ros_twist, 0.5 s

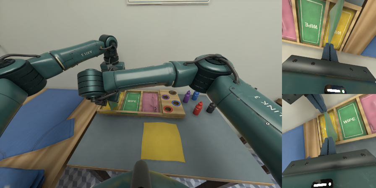R 455 147 121, 67 13 -73, -6 -97 -23, 2. L 582 141 118, 4 0 -100, 7 100 0, 2. Base. Head 0 37. Camera 116 0 397, 80 0 -60, 0 -100 0

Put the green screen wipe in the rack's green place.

right_twist: {linear: {x: 0.042, y: 0.031, z: -0.022}, angular: {x: 0.06, y: -0.01, z: -0.03}}
right_gripper: {position: 0.001}
left_twist: {linear: {x: 0.040, y: 0.027, z: -0.022}, angular: {x: 0.00, y: 0.00, z: -0.02}}
left_gripper: {position: 0.001}
cmd_vel: {linear: {x: 0.000, y: 0.000}, angular: {z: 0.000}}
head: {pan: 0.00, tilt: 0.00}
